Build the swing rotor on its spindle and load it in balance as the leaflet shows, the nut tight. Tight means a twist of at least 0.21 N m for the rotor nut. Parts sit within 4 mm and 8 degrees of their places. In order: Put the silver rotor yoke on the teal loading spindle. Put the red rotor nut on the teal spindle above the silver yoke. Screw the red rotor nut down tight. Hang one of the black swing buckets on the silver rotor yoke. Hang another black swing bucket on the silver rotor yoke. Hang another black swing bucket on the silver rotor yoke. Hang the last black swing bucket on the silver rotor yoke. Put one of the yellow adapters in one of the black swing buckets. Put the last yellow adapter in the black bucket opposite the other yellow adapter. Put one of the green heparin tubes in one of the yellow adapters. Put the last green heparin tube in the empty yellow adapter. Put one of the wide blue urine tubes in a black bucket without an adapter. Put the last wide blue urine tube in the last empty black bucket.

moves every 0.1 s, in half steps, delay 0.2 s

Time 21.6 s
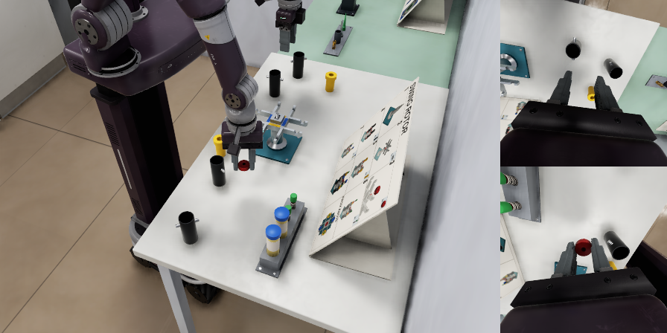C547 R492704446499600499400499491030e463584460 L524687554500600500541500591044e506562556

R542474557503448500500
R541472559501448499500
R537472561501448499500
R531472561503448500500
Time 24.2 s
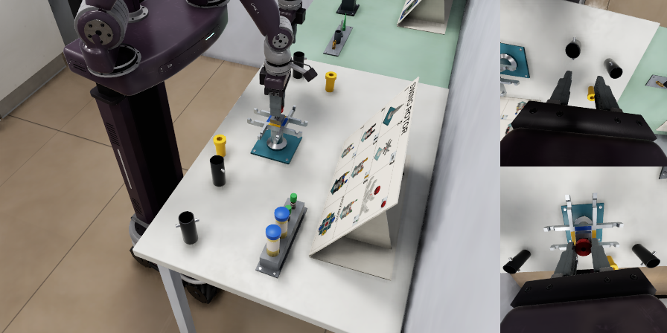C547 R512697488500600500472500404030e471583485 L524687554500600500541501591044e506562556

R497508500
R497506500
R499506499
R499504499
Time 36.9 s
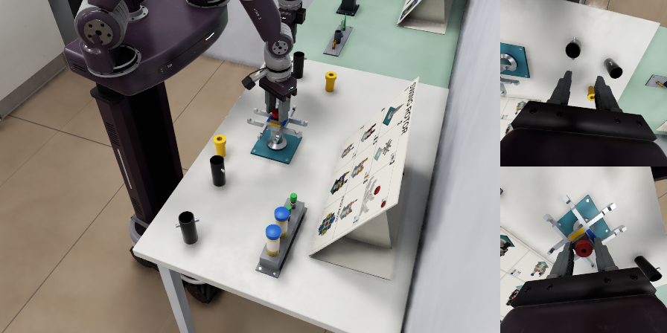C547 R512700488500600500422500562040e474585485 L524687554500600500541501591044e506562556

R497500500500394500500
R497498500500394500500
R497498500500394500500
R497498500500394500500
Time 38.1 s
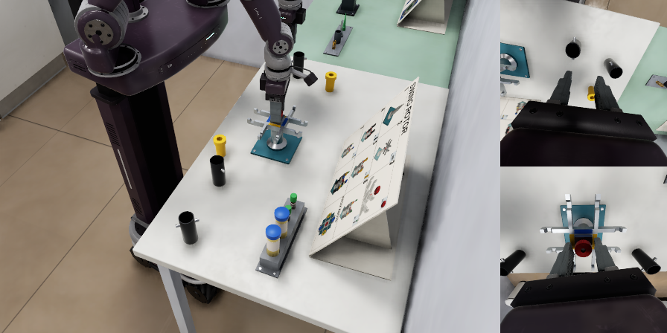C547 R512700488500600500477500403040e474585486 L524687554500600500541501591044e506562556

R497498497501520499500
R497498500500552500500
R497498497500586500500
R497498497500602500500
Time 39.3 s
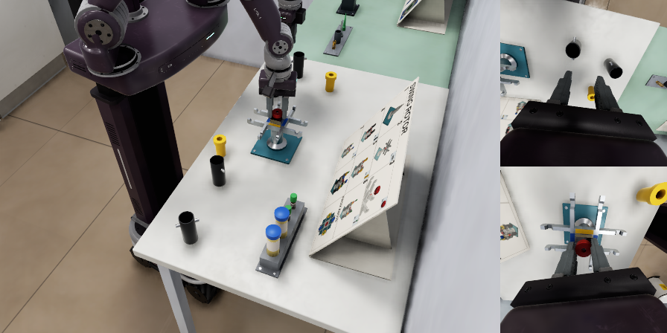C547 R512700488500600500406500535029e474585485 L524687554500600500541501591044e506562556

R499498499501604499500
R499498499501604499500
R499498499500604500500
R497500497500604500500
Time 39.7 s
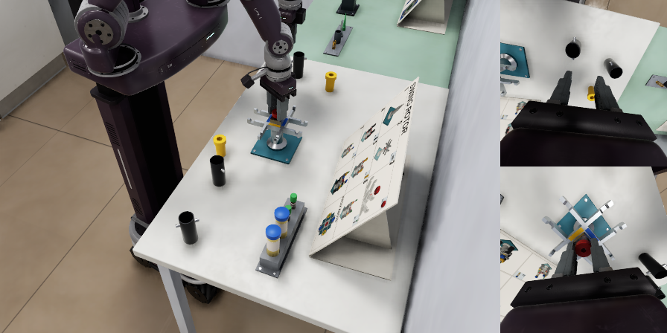C547 R512700488500600500459500591029e474585485 L524687554500600500541501591044e506562556

R497500497501604499500
R497500497500602500500
R497500497500602500500
R497500497501604499500
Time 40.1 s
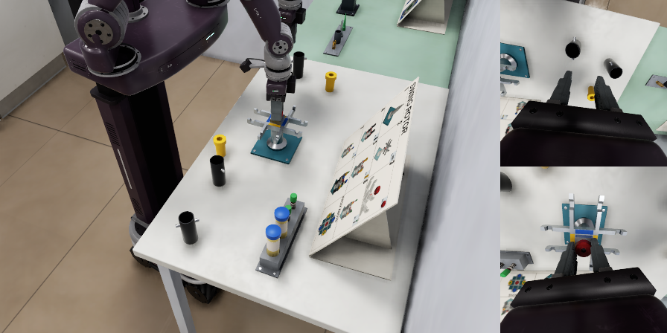C547 R512700488500600500536500593029e474585486 L524687555500600500541501591044e506562556

R497500497501604499500
R497500497500602500500
R497500497500604500500
R497500497500604500500
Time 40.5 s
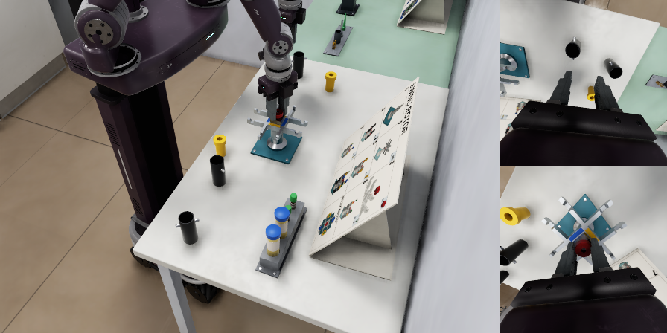C547 R512700488500600500592500540029e474585485 L524687554500600500541501591044e506562556

R497500497500602500500
R497500497500604500500
R498500496500604500500
R498500496500604500500
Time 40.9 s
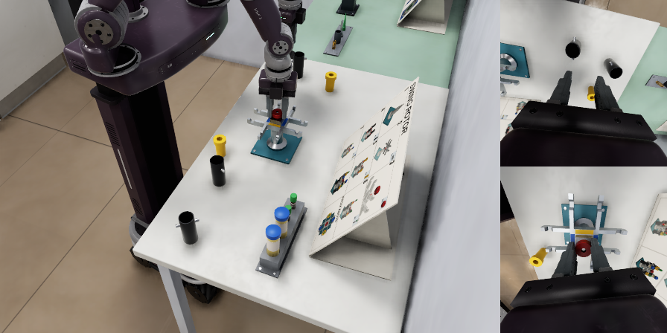C547 R512700488500600500593500463029e474585485 L524687554500600500541501591044e506562556

R498500496500598500500
R498500496500568500500
R497498497500528500515
R497498497500470500511
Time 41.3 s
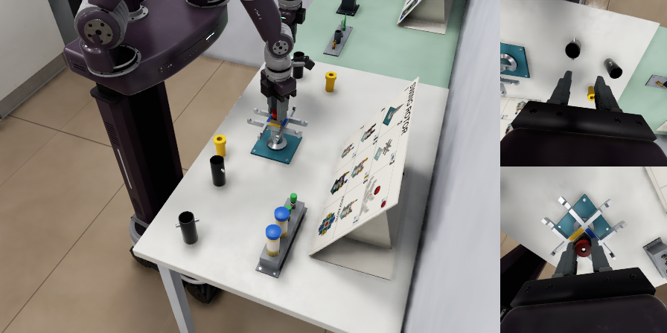C547 R512700488500600500543500410029e474585485 L524687555500600500541501591044e506562556

R497500497500418500500
R497500497500396500500
R497498500500394500500
R497498500500394500500
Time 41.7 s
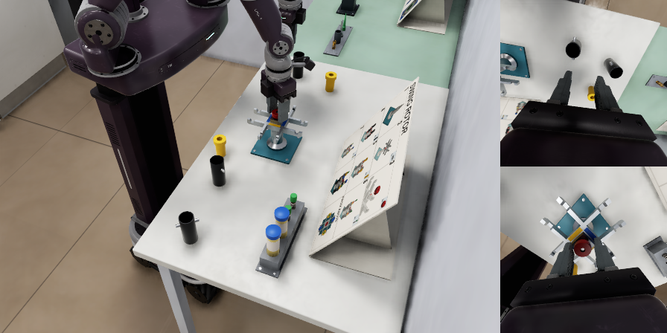C547 R512701487500600500570500429040e474585485 L524687554500600500541500591044e506562556

R497498500500394500500
R497498500501394499500
R497498500501394499500
R497498500500394500500
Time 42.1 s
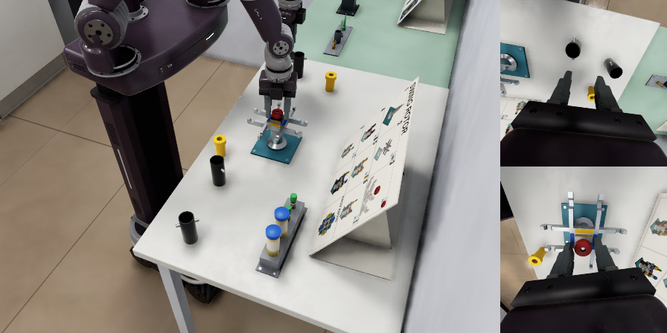C547 R513700487500600500600500503040e474585485 L524687554500600500541501591044e506562556

R497498500500394500500
R497498500500394500500
R496498499500394500500
R497498500500394500500
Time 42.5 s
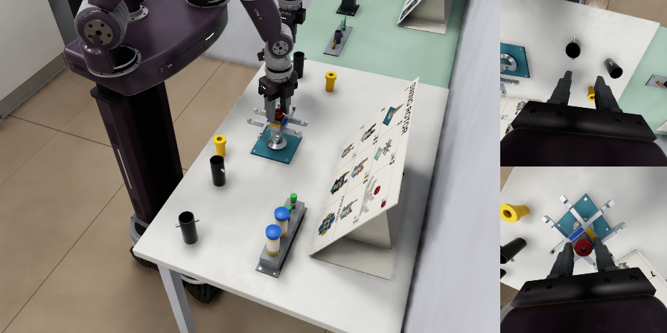C547 R512700488500600500567500575040e474585485 L524687554500600500541501591044e506562556

R499498499500394500500
R499498499499394499500
R496500499499394499500
R496500502500394500500
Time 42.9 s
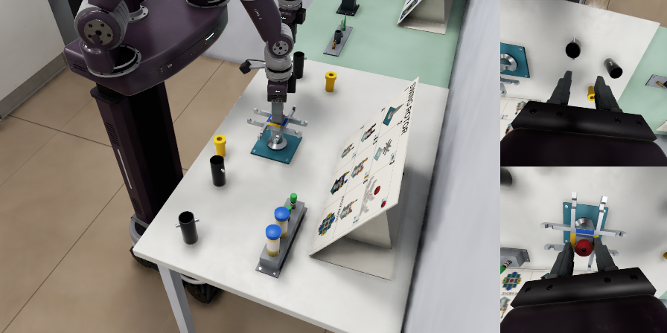C547 R513700487500600500491500600040e474585485 L524687554500600500541501591044e506562556

R497498500500396500500
R497498500500396500500
R497498500500394500500
R499498499500394500500
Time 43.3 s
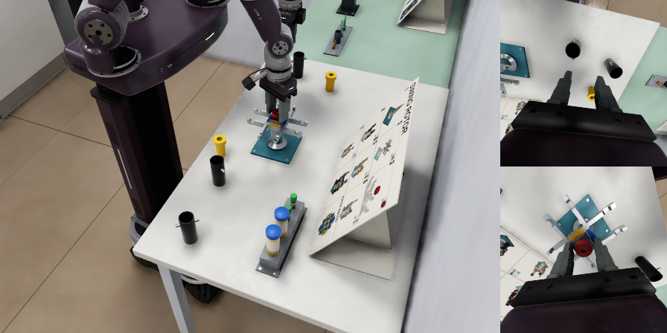C547 R512700488500600500422500562040e474585485 L524687554500600500541501591044e506562556

R499498499499394499500
R499498499499394499500
R497498500500394500500
R497498500500394500500
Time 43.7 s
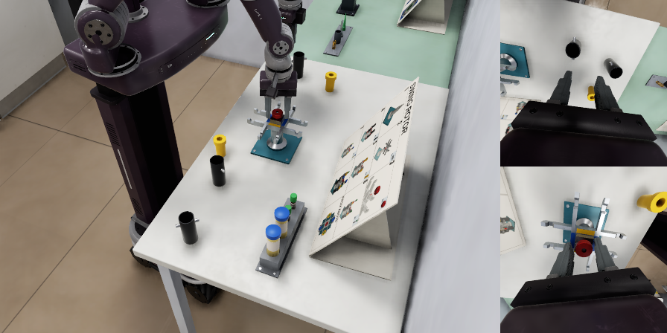C547 R513700488500600500401500486040e474585486 L524687554500600500541501591044e506562556

R499500499501394499500
R499498499501394499500
R496498499500402500500
R496498499500440500500
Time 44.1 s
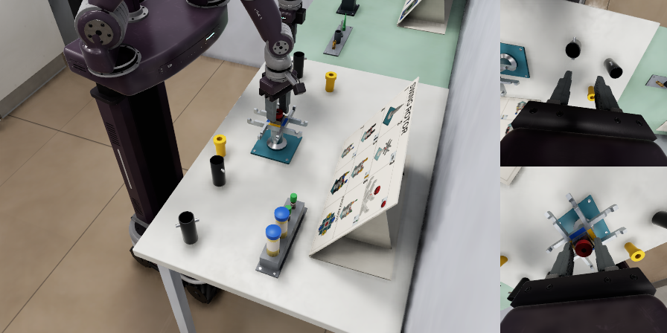C547 R513701488500600500443500418040e474585485 L524687554500600500541501591044e506562556

R497498500500480500500
hold
hold
R499498499500508500460
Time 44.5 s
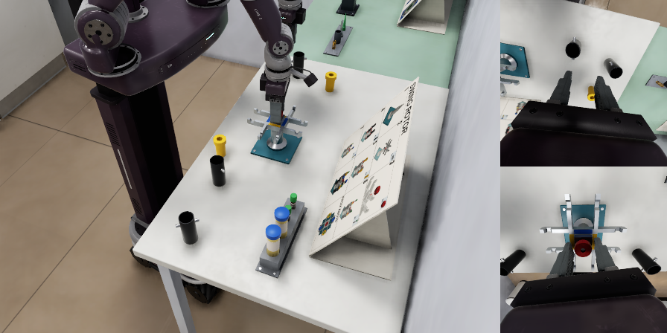C547 R512700488500600500477500403040e474585485 L524687554500600500541501591044e506562556

R500498497500520500500
R497500497501554499500
R498500496500586497500
R497500497500600500500
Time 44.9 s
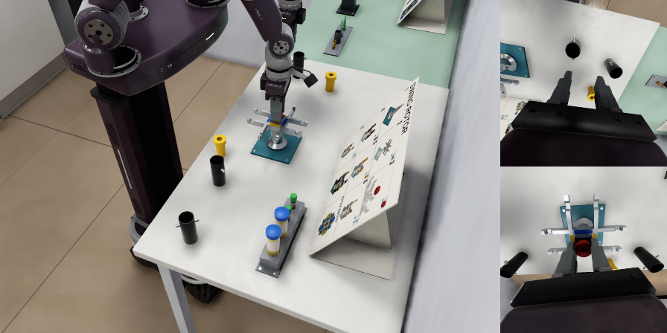C547 R513700488500600500465500406029e474585485 L524687555500600500541501591044e506562556

R497500497500606500500
R497500497500606500500
R499500499500604500500
R499500499500604500500
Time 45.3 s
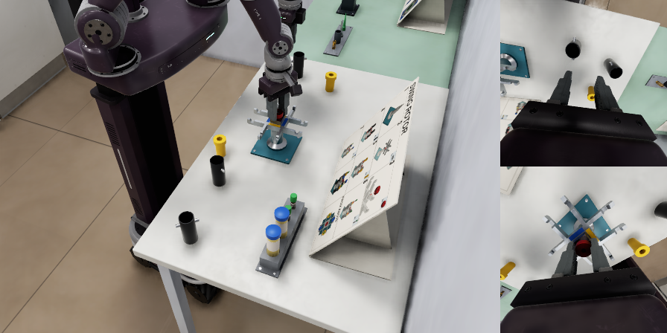C547 R513700488500600500410500457029e474585485 L524687554500600500541501591044e506562556

R499500499500604500500
R499500499500604500500
R499500499500604500500
R499500499500604500500
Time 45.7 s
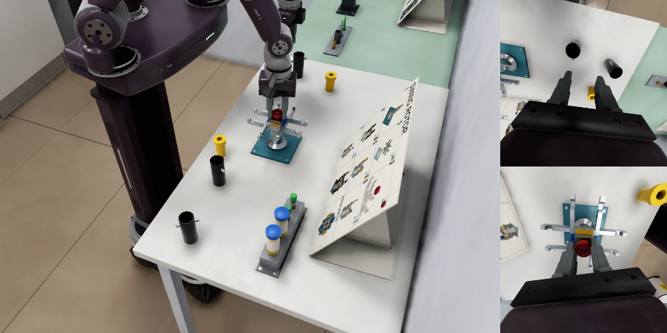C547 R512700488500600500406500534029e474585485 L524687554500600500541501591044e506562556

R500500497500604500500
R500500497501604499500
R500500497501604499500
R500500497501604499500
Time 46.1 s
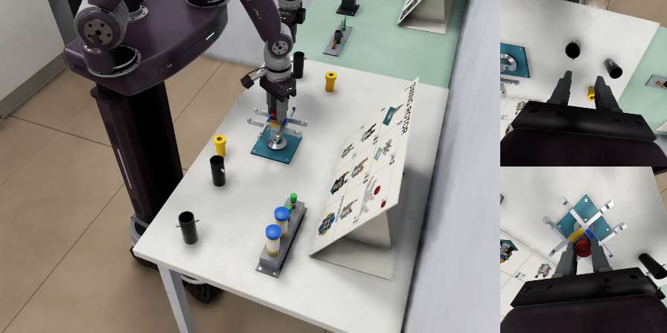C547 R512700488500600500458500591029e474585485 L524687555500600500541501591044e506562556

R500500497501604499500
R501500496501604499500
R501500496501604499500
R501500496501604499500
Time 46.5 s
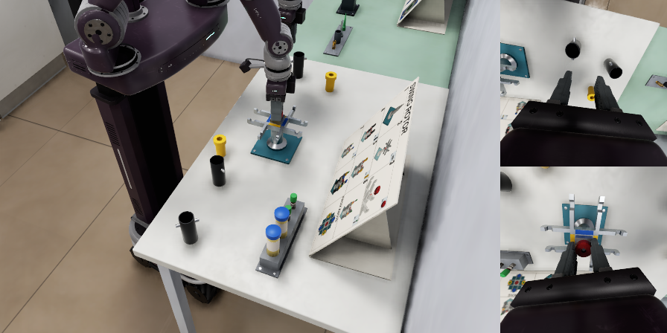C547 R512701488500600500535500594029e474585486 L524687555500600500541501591044e506562556

R501498496501604499500
R501498496501604499500
R500498494500606500500
R500500494500604500500
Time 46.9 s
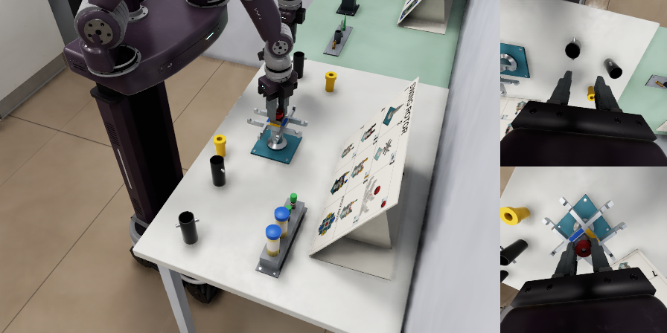C547 R512701488500600500592500540029e474585485 L524687555500600500541501591044e506562556

R500500494499604499500
R500500494499604499500
R498500493500604500500
R498500496500604500500
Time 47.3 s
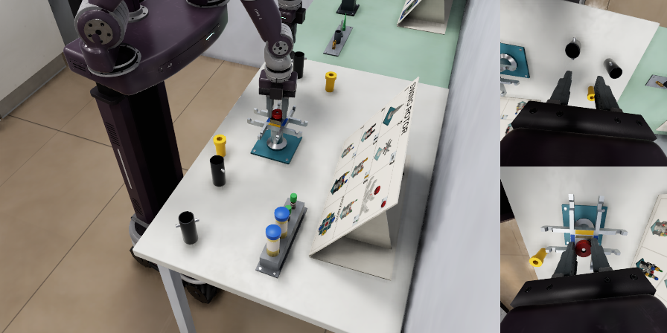C547 R512701488500600500593500462029e475585485 L524687555500600500541501591044e506562556

R498500496500598500500
R498500496500568500500
R498500496499528501514
R498500496499474501511
